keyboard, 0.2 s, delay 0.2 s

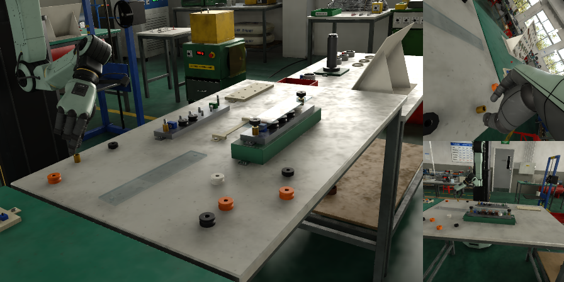R -376 388 1003, -33 94 -10, 6 -9 -99, 15, tips 20 32 148, 21 80 150, 8 52 89, -14 49 79. Base. Camera 435, -2 37 93, 100 6 0

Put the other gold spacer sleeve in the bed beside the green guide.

> d1 f9 w1
